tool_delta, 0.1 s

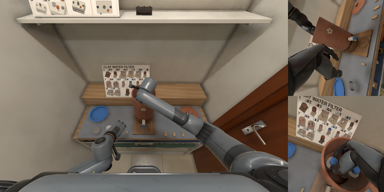R -37 543 442, -30 95 -12, 12 16 98, 17, tips 17 23 123, 26 70 124, 6 44 75, -13 40 66. L -165 623 238, -30 89 34, -58 12 -81, 20, tips 17 -21 124, 26 -72 125, 6 -44 74, -13 -40 66. Base. Head 0 50. Camera 876, 0 77 64, 100 0 0

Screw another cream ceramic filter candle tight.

R501501500505497482499t500500500i500500500m500500500r500500500 L500500500500500500501t500501500i500499500m500500500r500499499 B500500500 E501500
